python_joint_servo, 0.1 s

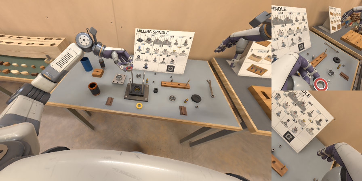R joints 67 57 -31 101 68 -96 19, 570 -347 293, 0 0 -100, 99 17 0, 96, tips 15 -12 123, 21 106 124, 4 106 125, -13 107 122, -28 104 102. L joints 56 46 -44 96 114 -68 18, 515 101 231, -50 -64 -58, -79 62 0, 21, tips 16 -24 124, 15 -69 126, 5 -51 93, -11 -49 87, -22 -45 78. Torso joints 606. Camera 124 10 550, 61 8 -79, 13 -99 0
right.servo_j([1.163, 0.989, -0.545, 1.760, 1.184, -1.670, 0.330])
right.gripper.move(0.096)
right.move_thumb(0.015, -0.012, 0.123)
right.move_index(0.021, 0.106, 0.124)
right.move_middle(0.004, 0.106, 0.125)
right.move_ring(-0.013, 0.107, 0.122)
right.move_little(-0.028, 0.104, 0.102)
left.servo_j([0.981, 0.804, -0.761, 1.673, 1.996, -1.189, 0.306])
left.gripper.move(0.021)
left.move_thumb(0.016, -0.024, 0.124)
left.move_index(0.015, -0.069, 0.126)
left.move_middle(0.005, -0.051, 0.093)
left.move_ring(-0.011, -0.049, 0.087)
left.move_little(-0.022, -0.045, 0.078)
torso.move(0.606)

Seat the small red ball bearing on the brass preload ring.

right.servo_j([1.162, 0.990, -0.544, 1.762, 1.185, -1.670, 0.331])
left.servo_j([1.022, 0.666, -0.797, 1.517, 2.011, -1.282, 0.191])
left.gripper.move(0.006)
left.move_thumb(0.016, -0.028, 0.123)
left.move_index(0.015, -0.065, 0.125)
